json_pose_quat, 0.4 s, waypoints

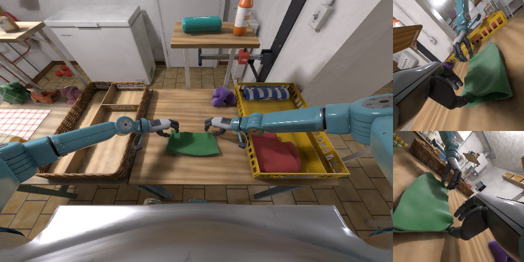R 481 -73 28, 16 32 -93, 41 84 36, 28, tips 15 25 124, 21 69 125, 4 69 125. L 470 119 30, 16 -33 -93, -41 84 -37, 28, tips 15 -25 124, 21 -68 125, 4 -68 125. Base. Head 0 57. Camera 126 0 582, 54 0 -84, 0 -100 0
{"right": {"position": [0.481, -0.073, 0.028], "rotation": [0.041, 0.223, 0.958, 0.177], "gripper": 0.028, "thumb": [0.015, 0.025, 0.124], "index": [0.021, 0.069, 0.125], "middle": [0.004, 0.069, 0.125]}, "left": {"position": [0.470, 0.119, 0.030], "rotation": [0.043, -0.223, 0.957, -0.181], "gripper": 0.028, "thumb": [0.015, -0.025, 0.124], "index": [0.021, -0.068, 0.125], "middle": [0.004, -0.068, 0.125]}, "base": [0.000, 0.000, 0.000], "head": [0.001, 1.000]}

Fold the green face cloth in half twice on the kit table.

{"right": {"position": [0.473, -0.073, 0.026], "rotation": [0.018, 0.109, 0.980, 0.163], "gripper": 0.021, "thumb": [0.015, 0.031, 0.123], "index": [0.021, 0.064, 0.124], "middle": [0.004, 0.066, 0.125]}, "left": {"position": [0.474, 0.111, 0.028], "rotation": [0.041, -0.209, 0.960, -0.182], "thumb": [0.015, -0.026, 0.124], "middle": [0.004, -0.069, 0.125]}}
